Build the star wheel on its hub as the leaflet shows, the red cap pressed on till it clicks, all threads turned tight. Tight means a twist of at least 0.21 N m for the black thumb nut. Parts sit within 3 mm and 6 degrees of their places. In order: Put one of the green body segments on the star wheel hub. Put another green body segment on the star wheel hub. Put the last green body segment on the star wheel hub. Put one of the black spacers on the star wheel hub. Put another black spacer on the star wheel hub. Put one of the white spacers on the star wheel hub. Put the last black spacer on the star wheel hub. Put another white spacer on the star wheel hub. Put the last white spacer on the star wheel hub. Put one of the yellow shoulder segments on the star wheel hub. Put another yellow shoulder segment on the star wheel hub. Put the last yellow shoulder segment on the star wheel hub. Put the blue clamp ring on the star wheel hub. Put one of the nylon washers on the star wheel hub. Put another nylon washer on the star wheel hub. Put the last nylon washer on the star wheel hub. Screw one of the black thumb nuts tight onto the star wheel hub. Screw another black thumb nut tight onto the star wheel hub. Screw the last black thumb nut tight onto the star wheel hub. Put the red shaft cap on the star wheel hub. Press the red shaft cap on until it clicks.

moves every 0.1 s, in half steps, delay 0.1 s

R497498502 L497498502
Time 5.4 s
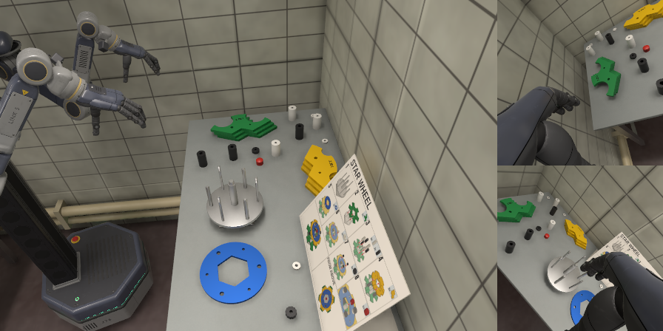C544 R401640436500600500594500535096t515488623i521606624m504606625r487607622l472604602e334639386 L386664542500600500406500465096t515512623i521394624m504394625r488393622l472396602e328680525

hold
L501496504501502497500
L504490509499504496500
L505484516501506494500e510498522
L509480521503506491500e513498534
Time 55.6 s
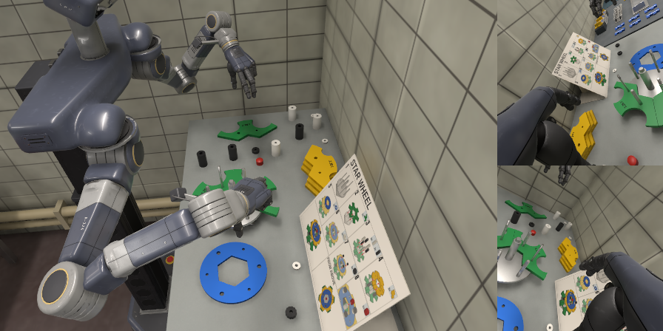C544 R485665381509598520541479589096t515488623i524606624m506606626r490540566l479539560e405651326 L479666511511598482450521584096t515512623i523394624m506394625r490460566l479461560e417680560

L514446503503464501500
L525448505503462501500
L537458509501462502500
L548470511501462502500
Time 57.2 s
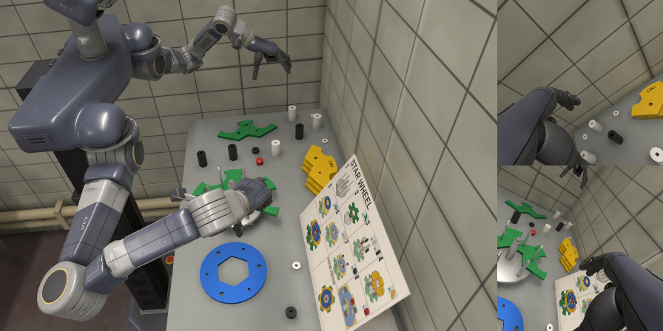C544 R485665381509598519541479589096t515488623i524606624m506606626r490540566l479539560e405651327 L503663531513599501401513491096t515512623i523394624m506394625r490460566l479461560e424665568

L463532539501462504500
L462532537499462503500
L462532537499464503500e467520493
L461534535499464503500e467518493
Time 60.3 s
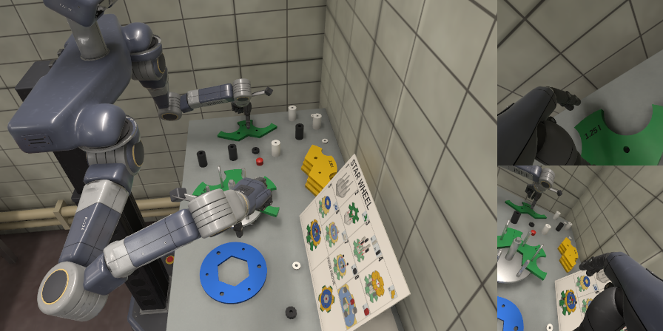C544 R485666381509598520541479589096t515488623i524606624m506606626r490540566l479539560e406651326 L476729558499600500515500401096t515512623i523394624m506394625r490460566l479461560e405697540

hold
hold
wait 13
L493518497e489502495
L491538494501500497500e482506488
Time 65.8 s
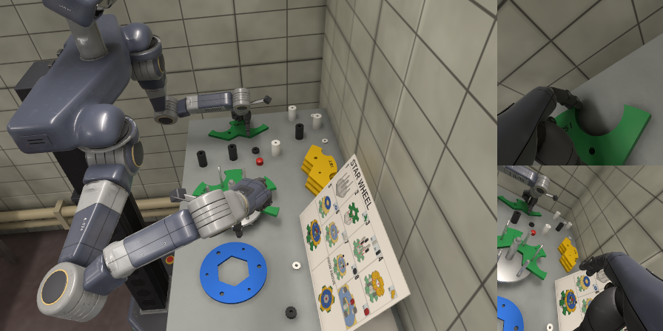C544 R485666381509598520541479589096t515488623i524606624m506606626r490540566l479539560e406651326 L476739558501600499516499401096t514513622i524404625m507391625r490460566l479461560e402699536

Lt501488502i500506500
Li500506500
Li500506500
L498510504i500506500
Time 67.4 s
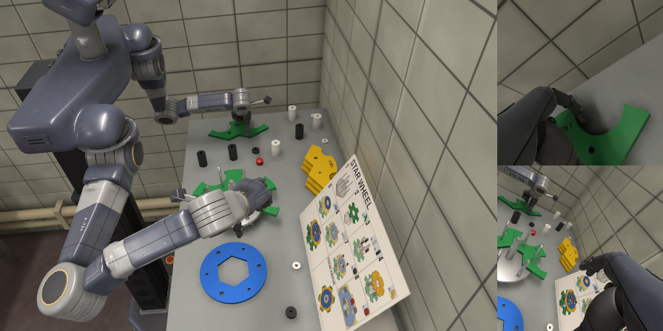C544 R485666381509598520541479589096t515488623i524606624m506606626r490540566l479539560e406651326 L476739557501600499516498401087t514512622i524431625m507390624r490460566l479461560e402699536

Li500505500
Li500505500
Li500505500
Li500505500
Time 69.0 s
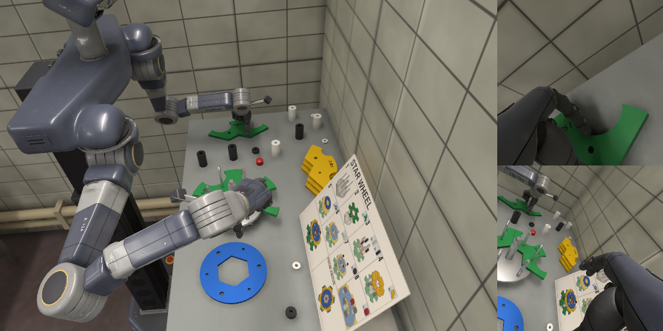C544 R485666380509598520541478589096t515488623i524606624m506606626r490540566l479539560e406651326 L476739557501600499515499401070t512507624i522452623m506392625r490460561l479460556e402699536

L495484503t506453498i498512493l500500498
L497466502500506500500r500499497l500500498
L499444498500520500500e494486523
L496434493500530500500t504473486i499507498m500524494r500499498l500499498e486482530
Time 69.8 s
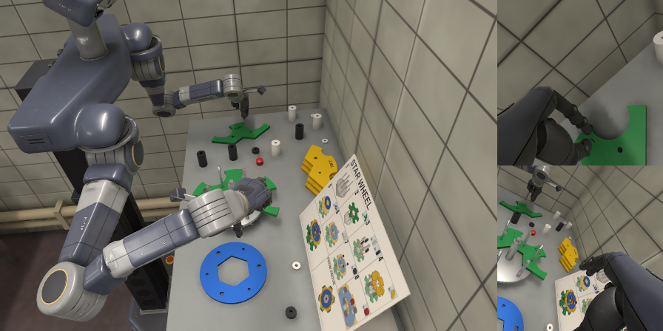C544 R485665381509598520541479589096t515488623i524606624m506606626r490540566l479539560e406651326 L475723555500600500492500400016t515468624i523450625m506424625r490460564l478461558e399695543

L498500501t500495500m500504500r500500501
Lt500495500m500505500
Lt500495500
Lt500496500m500504500
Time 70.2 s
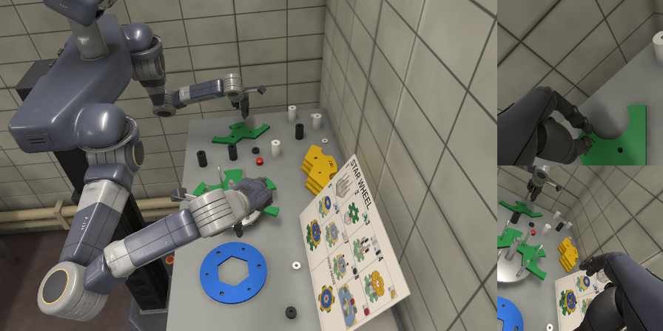C544 R485665381509598520541479589096t515488623i524606624m506606626r490540566l479539560e406651326 L475723555500600500492500400008t515463624i524450625m506431625r490460566l478461559e399695543

Lt500496500m500505500
Lt500496500
Lt500496500m500505500
Lm500505500
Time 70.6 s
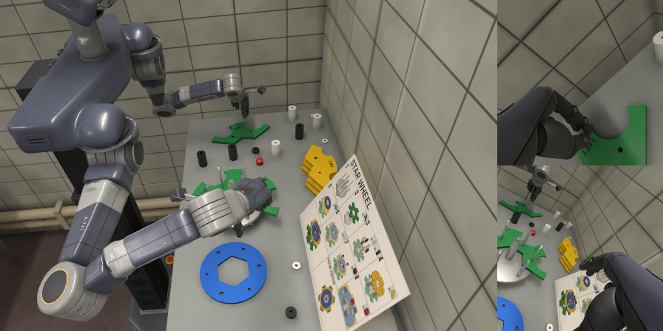C544 R485665381509598520541479589096t515488623i524606624m506606626r490540566l479539560e406651326 L475723555500600500492500400001t515459625i524449626m506436625r490460566l478461559e399695543

Lm500505500
Lm500505500
Lm500505500
Lm500505500
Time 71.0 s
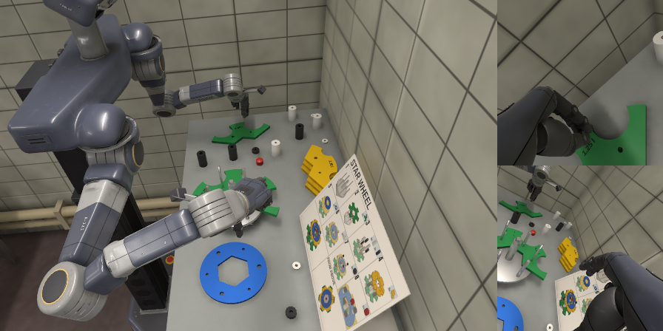C544 R485665381509598520541479589096t515488623i524606624m506606626r490540566l479539560e406651326 L475723555500600500492500400000t515458625i524449626m506443625r490460566l478461559e399695543

Lm500505500
Lt500496498i499503499m500501499
Lt502481492i497510496m499507496r500499498l501500499
Lt502480492m499507496r500500497l501499497
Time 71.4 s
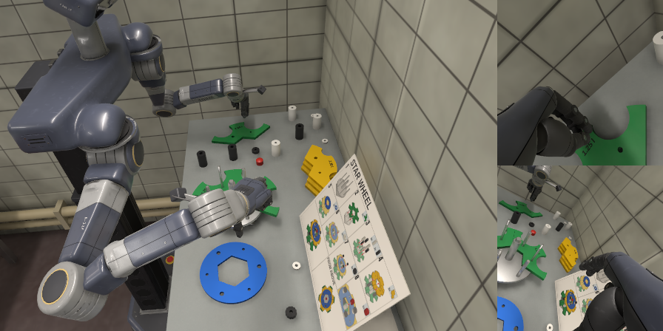C544 R485665381509598520541479589096t515488623i524606624m506606626r490540566l479539560e406651326 L475723555500600500492500400000t515457624i524449626m506447625r490460566l478461559e399695543

Lt502491497i499505498m500503499r500500497
Lt501498499i499502499m501500500r500500497l501500497
Li499502499r500500497l500500498
Lt500498499i499502499r500500497l500500498
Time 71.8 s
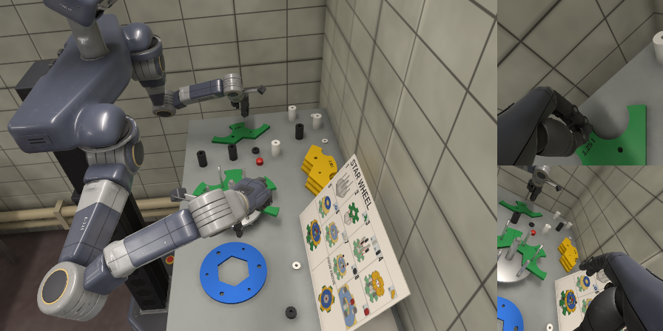C544 R485665381509598520541479589096t515488623i524606624m506606626r490540566l479539560e406651326 L475723555500600500492500400000t514456624i524449626m506447625r490460562l479460556e399695543

Lr500499498
hold
hold
hold
hold
hold
hold
hold
hold
hold
hold
hold
hold
hold
hold
hold
hold
hold
hold
Lt501496499i499503499
hold
hold
Lt501497499i500503499
hold
hold
Lt500497499
hold
hold
Lt501496499
hold
hold
hold
hold
hold
hold
hold
hold
hold
hold
hold
hold
hold
hold
hold
hold
hold
hold
Lt500497499
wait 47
Le501494509
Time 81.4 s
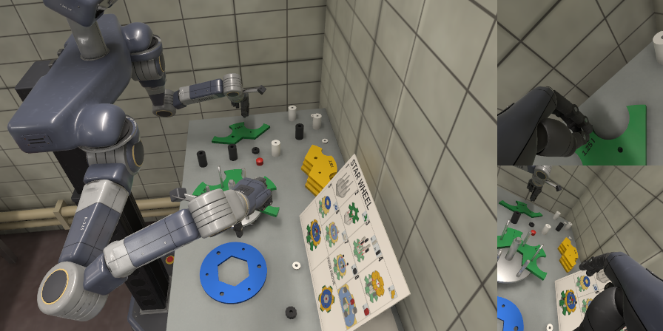C544 R485665381509598520541479589096t515488623i524606624m506606626r490540566l479539560e406651326 L475723555500600500492500400000t515456624i525449625m506447625r490459560l479460554e399695543

Le501482528
Le503470544
Le506464549
Le507462548
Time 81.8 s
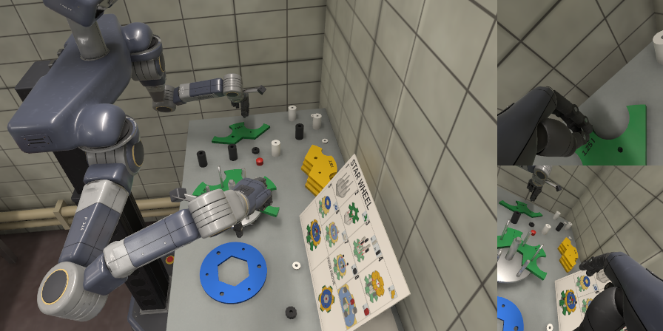C544 R485666381509598520541479589096t515488623i524606624m506606626r490540566l479539560e406651326 L475723555500600500492500400000t515456624i525449625m506447625r490459560l479460554e400692548

Le506472532
hold
hold
hold
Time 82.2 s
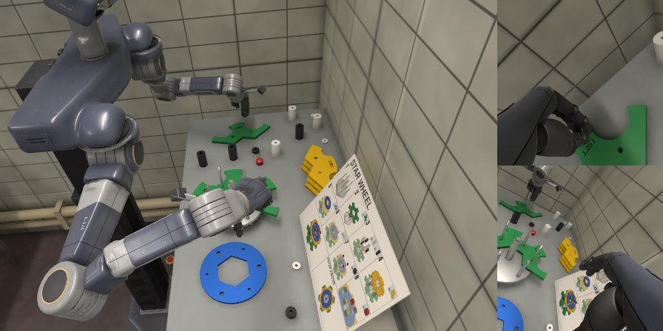C544 R485665381509598519541479589096t515488623i524606624m506606626r490540566l479539560e406651326 L475723555500600500492500400000t515456624i525449625m506447625r490459560l479460554e401686555

hold
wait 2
L498480501t501499500i499501500m500499501r499500501l500500501
L497460499500498500500t500516503i501485503m500483503r500500502l500500502
L494456499500494500500t500541503i503462503m501465504r500499503
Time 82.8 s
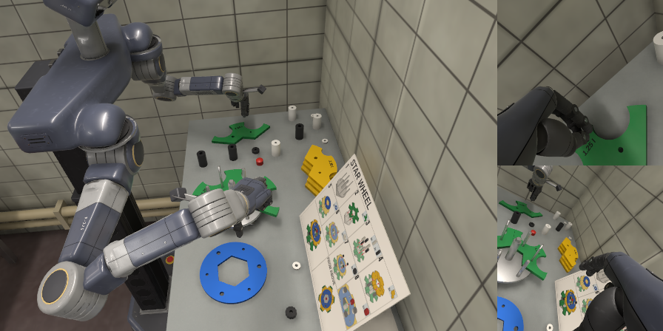C544 R485665381509598520541479589096t515488623i524606624m506606626r490540566l479539560e406651326 L475721555500600500492500400000t515456624i524449626m506446625r490459560l479460554e401686555

L491462497500488500500t500553498i501455500m500455500r500499504l500500502e524476525
L491466497499484498500i499464496r500500502e531432561
L489472498500484500500i497480495m499480496r500500502l500500502e540386586
L476508497501478502500i498490497r500501501e531400566
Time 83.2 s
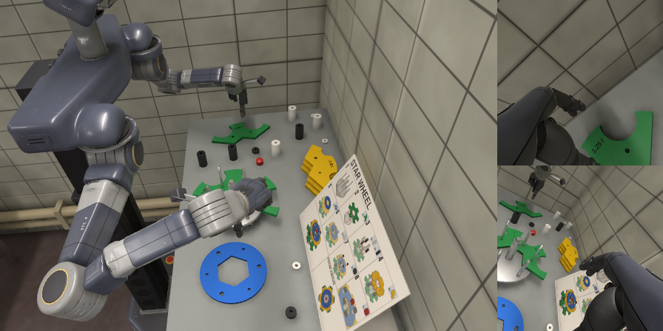C544 R485666381509598520541479589096t515488623i524606624m506606626r490540566l479539560e406651326 L474712555501600500500500400087t515505625i526404627m507402627r490459564l478460557e406679562

L467550493498470501500m500496499e516448528
L471568493498466501500t500501500r500501501l500501501e517484508
L483566497500468500500e521506496
L494554499500478500500e514518488
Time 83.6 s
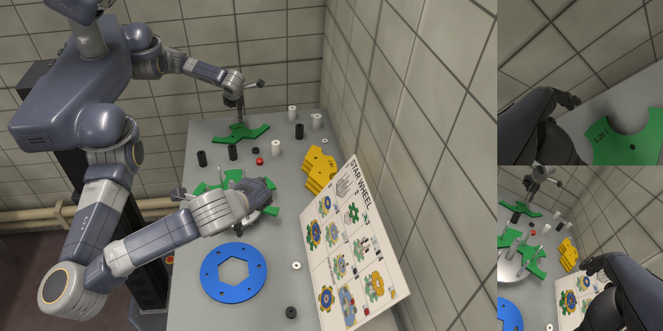C544 R485665381509598519541479589096t515488623i524606624m506606626r490540566l479539560e406651326 L469720553500600500520500402096t515512623i524395624m506394625r490459565l478460559e411665571

L497540499500488500500l501500501e507518488
L498522501
L498508501
hold
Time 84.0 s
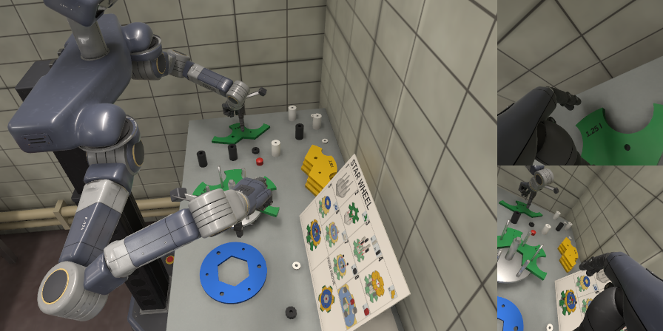C544 R485666381509598519541479589096t515488623i524606624m506606626r490540566l479539560e406651326 L469729553500600500531500405096t515512623i524394624m506394625r490460566l479461560e413668569

hold
hold
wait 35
L497520499
L497538499
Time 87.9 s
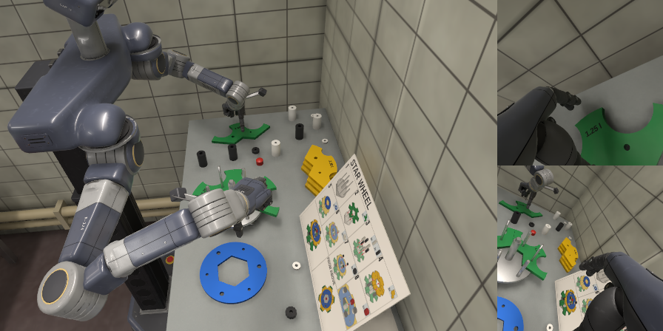C544 R485665381509598519541479589096t515488623i524606624m506606626r490540566l479539560e405651326 L468729553500600500531500405096t515512623i524394624m506394625r490460566l479461560e413668569

L498542501
L498536501498500501500
L498528501
L498520501
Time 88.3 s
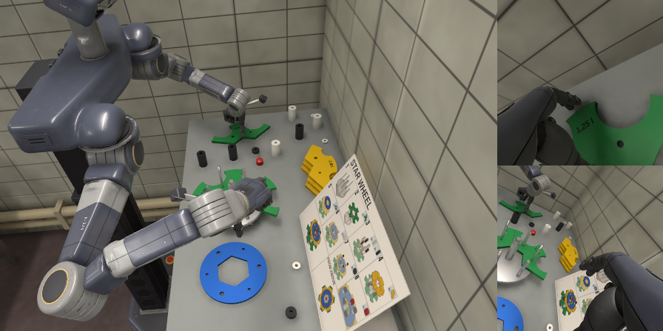C544 R485665381509598519541479589096t515488623i524606624m506606626r490540566l479539560e406651326 L468738553500600500531500405096t515512623i524394624m506394625r490460566l479461560e412671567

hold
hold
hold
hold
hold
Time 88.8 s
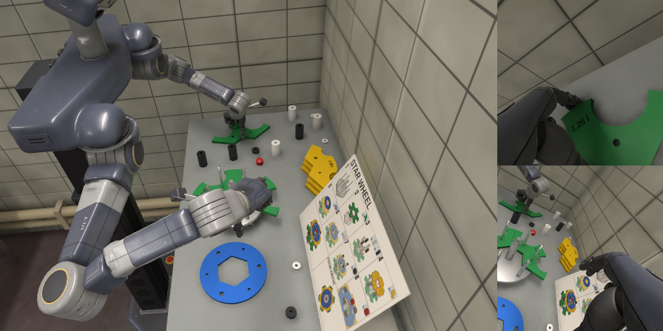C544 R485665381509598519541479589096t515488623i524606624m506606626r490540566l479539560e405651326 L468741553500600499531500405096t515512623i524394624m506394625r490460566l479461560e412672566

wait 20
Lt500495501i500505501m500505500
hold
Lt500495501i500506501m500505500
Lt500498500i500501500m500505500
Lt500484503i499508502m500507501r500500499l500500499
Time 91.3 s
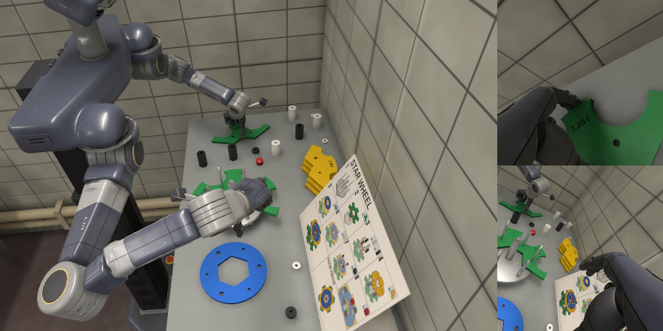C544 R485665381509598519541479589096t515488623i524606624m506606626r490540566l479539560e406651326 L468741553500600499531500405096t515510623i524398625m506399625r490460566l479461560e412672566

Lt501466503i499515503m500514501r500500497l500500497
Lt502450500i499523503m500522500
Lt502452499i499524503r500500497l501500497
Lm500523499r500500497l501499498
L498496501l501499498
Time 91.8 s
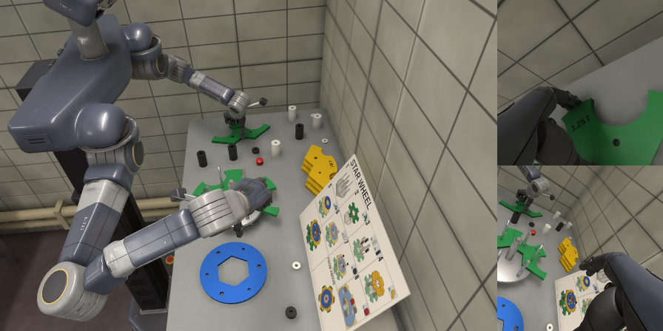C544 R485665381509598520541479589096t515488623i524606624m506606626r490540566l479539560e405651326 L468740553500600499531499405092t515506624i524399625m507399625r490460563l479461557e412672566

L497486499m499523499r500500497l500500498e506492506
L497474499e505486508
L499460498502506499500i498524502r500500497l500500498
L501446497500520500500
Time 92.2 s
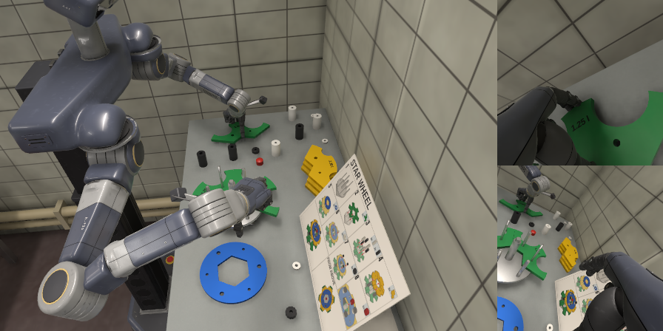C544 R485665381509598519541479589096t515488623i524606624m506606626r490540566l479539560e406651326 L468738553500600499531500405092t515506624i524399625m506399625r491460560l479460554e413671567

L499438496500532500500
L501436490500536500500r499499499l500499498
L502440484500536500500e497454521
L506442480500536500500e503454519
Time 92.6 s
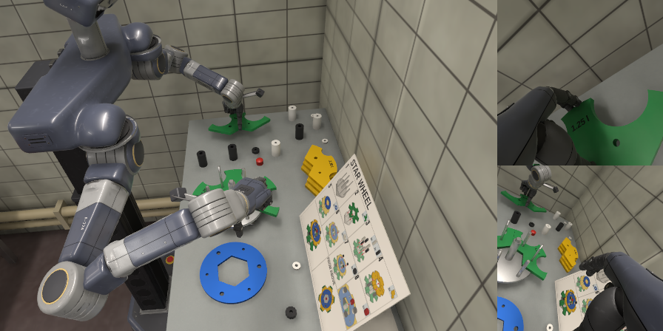C544 R485665381509598519541479589096t515488623i524606624m506606626r490540566l479539560e405651326 L469725552500600500511500401092t515506624i524399625m506399625r490460558l479460552e411663571

L508444473500536500500r500499499l500499499e507462514
L511448466500538500500e512466511
L511454462500538500500e515470509
L512458456499536498500m500523499r500498499e520474506
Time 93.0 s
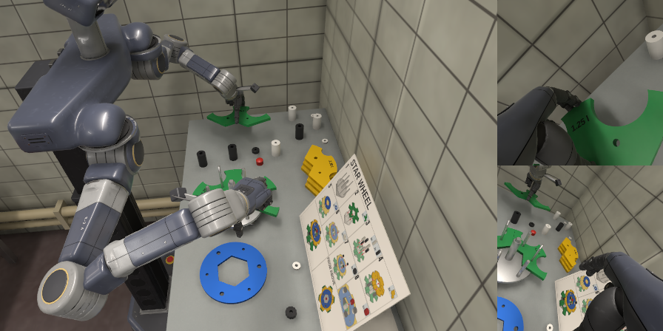C544 R485665381509598519541479589096t515488623i524606624m506606626r490540566l479539560e406651327 L471713546499600500483500401092t515506624i524399625m506399625r490459556l478458551e412654575

L514462452499536498500e529478500
L515468450500536500500e532482501
L515474447498536501500e537486495
L517478446498536501500e538486496
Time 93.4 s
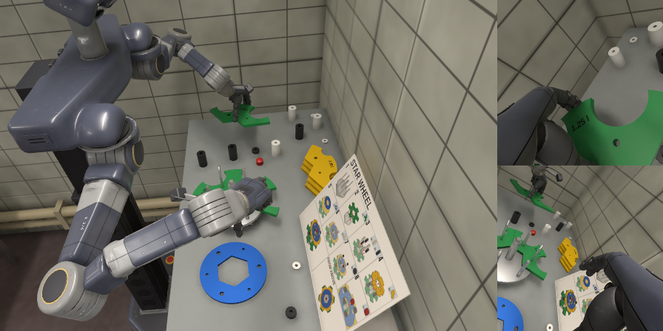C544 R485665381509598519541479589096t515488623i524606624m506606626r490540566l479539560e406651326 L474705536500600500456500410092t515506624i524399625m506399625r490457556l478458551e418650576

L518482443499536498500e539490494
L518486443499536498500e539490491
L518488443500536500500
L516488444500536500500
